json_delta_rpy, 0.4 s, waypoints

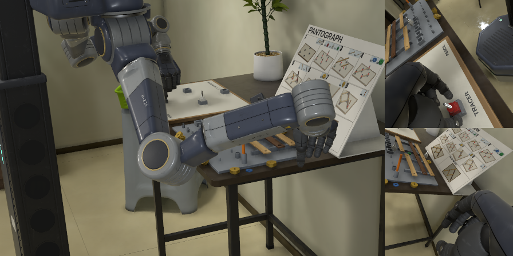R 354 -472 129, 6 30 -95, 70 66 26, 20, tips 15 30 124, 21 64 126, 4 64 125, -12 65 122, -28 67 109. L 419 410 39, -6 1 -100, 13 99 1, 16, tips 15 -26 125, 15 -69 126, 6 -44 72, -10 -39 65, -21 -39 59. Base. Camera -366 -1489 629, 40 86 -33, 90 -44 -6

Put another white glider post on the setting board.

{"right": {"position": {"x": 0.1, "y": -0.1, "z": -0.1}, "thumb": {"thumb_x": -0.1, "thumb_y": -0.9, "thumb_z": -0.4}, "index": {"index_x": 0.0, "index_y": -0.3, "index_z": -0.2}, "middle": {"middle_x": 0.0, "middle_y": 0.7, "middle_z": -0.4}, "ring": {"ring_x": 0.0, "ring_y": 0.5, "ring_z": 0.0}, "little": {"little_x": 0.1, "little_y": 0.1, "little_z": -0.1}}, "left": {"position": {"x": 2.4, "y": -4.1, "z": 31.8}, "rotation": {"roll": 0.1, "pitch": 0.3, "yaw": 1.9}, "grip": 0.14, "thumb": {"thumb_x": -0.2, "thumb_y": -0.1, "thumb_z": 0.0}, "index": {"index_x": 0.0, "index_y": 2.0, "index_z": 0.0}, "middle": {"middle_x": 0.1, "middle_y": 0.1, "middle_z": 1.5}, "ring": {"ring_x": 0.0, "ring_y": -1.0, "ring_z": 0.9}, "little": {"little_x": 0.7, "little_y": 0.4, "little_z": 0.4}}}
